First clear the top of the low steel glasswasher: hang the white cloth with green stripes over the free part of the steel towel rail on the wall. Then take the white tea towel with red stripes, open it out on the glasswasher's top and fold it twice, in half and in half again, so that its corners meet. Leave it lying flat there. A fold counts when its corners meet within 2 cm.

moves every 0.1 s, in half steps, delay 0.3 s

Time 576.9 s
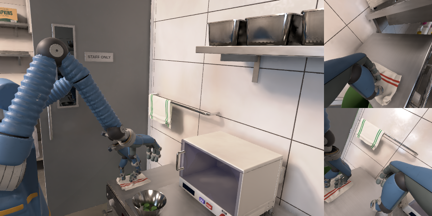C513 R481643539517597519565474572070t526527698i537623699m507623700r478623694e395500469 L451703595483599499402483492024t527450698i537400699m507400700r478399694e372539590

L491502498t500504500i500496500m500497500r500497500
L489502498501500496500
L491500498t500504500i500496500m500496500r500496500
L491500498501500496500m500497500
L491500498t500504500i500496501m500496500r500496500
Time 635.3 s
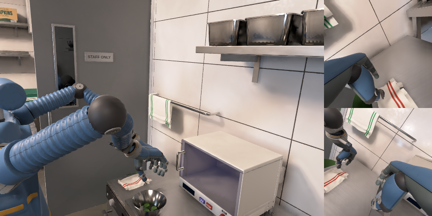C513 R491657531516598514574479564059t526532698i537617700m507618699r478619694e460540405 L481694617495600497416494446030t526464698i527386700m511430619r482436606e365563621

L505506524502500498500
Lt500499500
hold
hold
hold
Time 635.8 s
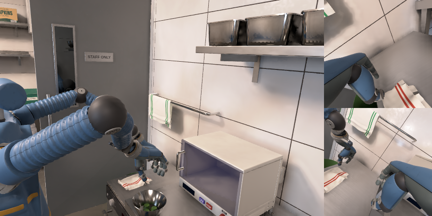C513 R491657531515598514574479564059t526532698i537617700m507618699r478619694e460540405 L484697626494600495416492446030t526464698i527386700m511430619r482436606e365569623

hold
hold
L498496498
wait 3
L500494478497500505500
L503490453494500511500
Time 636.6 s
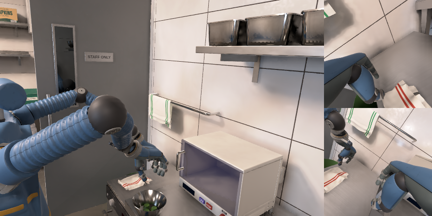C513 R491657531515598514574479564059t526532698i537617700m507618699r478619694e460540405 L484697626494600496416493446029t526463698i527386700m511430619r482436606e365569622

L506484415487500519500e537530472
L507482393485500525500e547536460
L507482382483500528500e554544453
L507486382485502525500
L501500404487502519500
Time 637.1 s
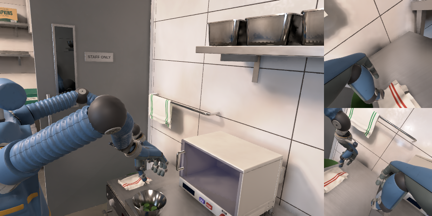C513 R491657531515598514574479564059t526532698i537617700m507618699r478619694e460540405 L485695613485598490418481447029t526463698i527386700m511430619r482436606e369571619

L495518425492502512500
L491532457497500505500
L491534475
L489528494
L488520502
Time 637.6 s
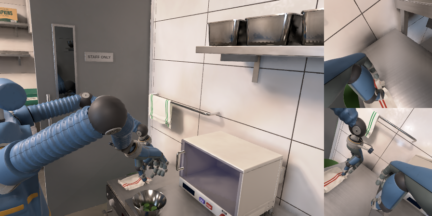C513 R491657531515598514574479564059t526532698i537617700m507618699r478619694e460540405 L485697592471594482421466449029t526463698i527386700m511430619r482436606e378575609

L486510511
L485502517e494520513
L484498520e495520515
L482496520
L481496518
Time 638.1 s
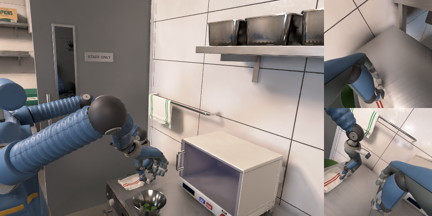C513 R491657531515598514574479564059t526532698i537617700m507618699r478619694e460540405 L483702593471594482421466449029t526463698i527386700m511430619r482436606e378577610

L481494516i500501500
L481492516
L481492516
L482492514
L486494511
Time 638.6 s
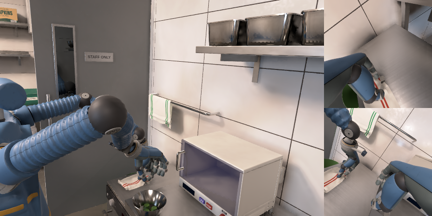C513 R491657531515598514574479564059t526532698i537617700m507618699r478619694e460540405 L479701597471594482421466449029t526463698i527386700m511430619r482436606e375575614

hold
hold
hold
hold
hold
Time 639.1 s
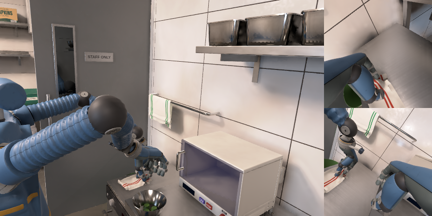C513 R491657531515598514574479564059t526532698i537617700m507618699r478619694e460540405 L477701599471594482421466449029t526463698i527386700m511430619r482436606e373574616

L496496501
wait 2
L502496498
L507494493
L515494485
L521492482
L523486481
L519474482e519518482
L511460485500500498500
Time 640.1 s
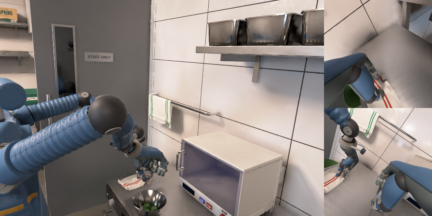C513 R491657531515598514574479564059t526532698i537617700m507618699r478619694e460540405 L479700597471594482421465449029t526463698i527386700m511430619r482436606e375575614

R499498504498498500500 L499448486500502498500
R504508520494490501500 L475448489501510496500
R511522536490482502500 L449454488503518493500
R517534556485474505500 L418466490502526491500e440452549
R521540565483468505500 L400474489502530489500e428454557
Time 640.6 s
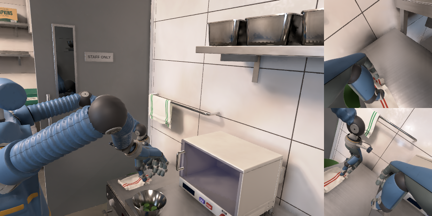C513 R491658532515598513573480566059t526532698i537617700m507618699r478619694e460539407 L481692594471594483420467451029t526463698i527386700m511430619r482436606e375571613

R523538567483466505500 L396478488502530489500e425460556
R523536563484468503500e485486631 L400480487502530491500e430466549
R517532564486472503500e492504622 L411484485503528493500e441480540
R507534568488474500500e511536598 L424492485501526496500e452492536
R496540574490476500500e534570571 L431502483502524498500e462502532
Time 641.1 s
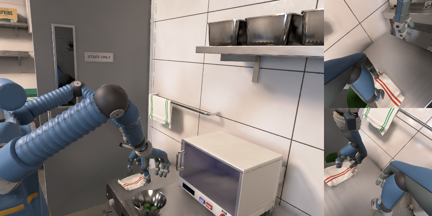C513 R496668544507600501555496583059t526532698i537617700m507618699r478619694e456532432 L462686591479597492408477469029t526463698i527386700m511430619r482436606e357556624

R482548583492476500500 L441514481502524498500
R474556593492476502500 L444522474501526496500
R463560599492476502500 L445528472499526496500
R461562600492476502500 L445528472499526494500
R463560589494480501500 L452528475499522496500
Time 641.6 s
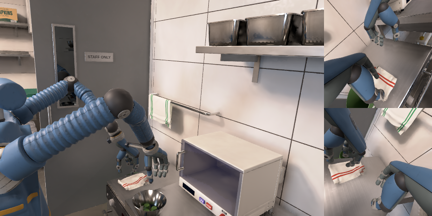C513 R494679561504599491537507593059t526532698i537617700m507618699r478619694e462545450 L447687588484599499402484488029t526463698i527386700m511430619r482436606e346552630

R468558574496484501500 L461526477499518496500
R477554549e501568557 L475526485
R483550528504496499500e500550539 L486524491
R491538514e499534527 L493520495
R493528505e502530518 L497514496498500502500
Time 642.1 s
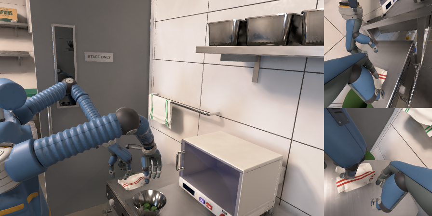C513 R487694581503598482522516596059t526532698i537617700m507618699r478619694e465565467 L438695583489599501401489504029t526463698i527386700m511430619r482436606e341557636

R496514503e502524512
L499500496
hold
hold
L498498498
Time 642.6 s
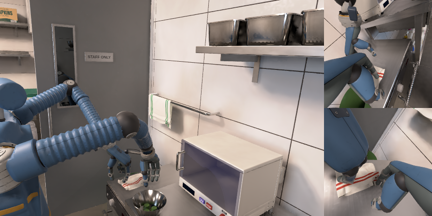C513 R486699583504599484522514596059t526532698i537617700m507618699r478619694e464568470 L437697583488599500401488504029t526463698i527386700m511430619r482436606e343559636

hold
R498496498
R497496496 L499498496
R499496496
hold
R499498496
L500498498
hold
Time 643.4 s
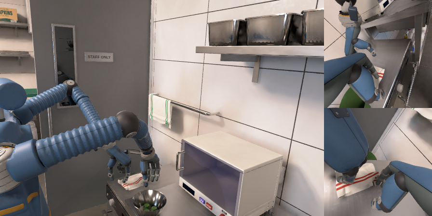C513 R486699582504599485522514597059t526532698i537617700m507618699r478619694e464568470 L437697582488599500401488504029t526463698i527386700m511430619r482436606e343559636

hold
R498498498 L499500496
R498500498 L499506496
R498506498 L499512496
R500510498 L499520496
R500512498 L499520496
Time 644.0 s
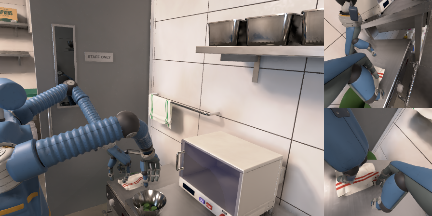C513 R486699582504599485522514597059t526532698i537617700m507618699r478619694e464568470 L438698582488599500401488504029t526463698i527386700m511430619r482436606e343560636

R500508498 L499518496
R498504498 L499510496
hold
L497498496
hold
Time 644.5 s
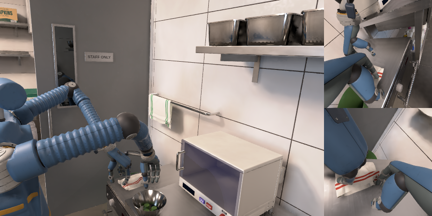C513 R486702582504599485522514597059t526532698i537617700m507618699r478619694e464570471 L438702582487599500401487504029t526463698i527386700m511430619r482436606e345563637

hold
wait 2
R500498498 L498500498
R499500496 L498502498
R499502496 L498504498
R497504496 L497504496
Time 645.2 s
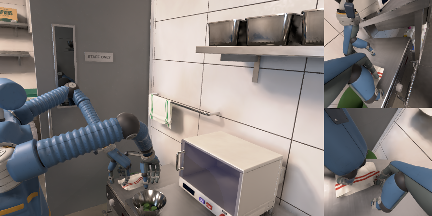C513 R486702583504599485522514597059t526532698i537617700m507618699r478619694e464570471 L438703582488599500401488504029t526463698i527386700m511430619r482436606e345564637

R497504496 L497502496
R497504496 L497502496i499501500
R499502496 L498504498
R499504496 L498504498
Ri500501500 L500504498
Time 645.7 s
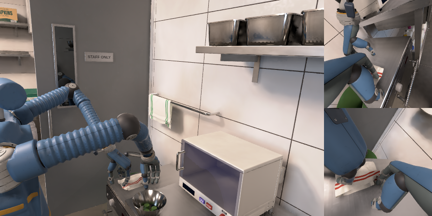C513 R486704582504599485522514597059t526532698i537617700m507618699r478619694e464570471 L438704582488599500401488504029t526463698i527387700m511430619r482436606e345565637

hold
R500502498
R502502500
R505502503
R507502503
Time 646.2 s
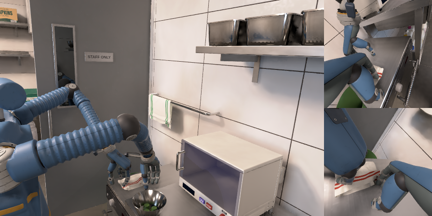C513 R486704583504599486522513597059t526532698i537617699m507618699r478619694e465571471 L438704582488599500401488504028t526463698i527388700m511430619r482436606e345566637

R507502505i500503501
R507502505
R507502505i500504501 L496504499
R505504503 Li499499499
R505504503i500504501 Li499498499
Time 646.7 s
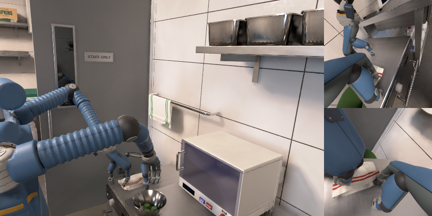C513 R488704584504599485522513597059t526532698i537616699m507618699r478619694e465573471 L438704582489599500401489504028t526463698i527388700m511430619r482436606e345566638

R507502503 L495502497
R507502505i500505501
R507502505 L495502497i499498501
R505504505
R505502503i500505500
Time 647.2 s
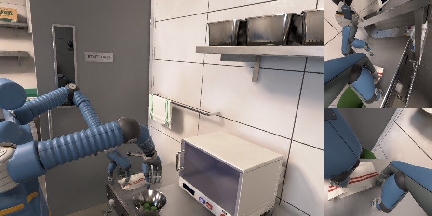C513 R489704586504599486522513597059t526532698i537617700m507618699r478619694e465575472 L438705582488599500401488504028t526463698i527387699m511430619r482436606e345566638

R504504501 L498504498
hold
hold
R499502496 Li499499501
hold
